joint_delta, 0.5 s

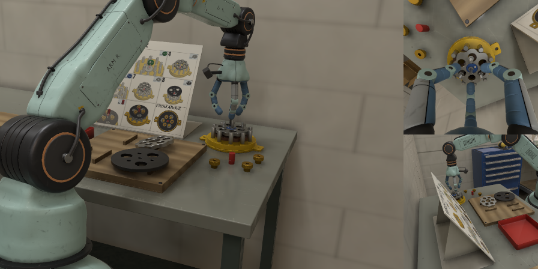R joints 37 33 62 7 76 -43, 474 -352 103, -1 0 -100, 100 9 -1, 44, tips 0 -30 147, 26 15 146, -26 15 147. Torso joints 154. Base. Camera -703 -244 409, 95 -3 -31, -1 -100 6

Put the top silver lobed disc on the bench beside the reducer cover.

R501522467502505500501t500500500i501500500m500500500 B500500500
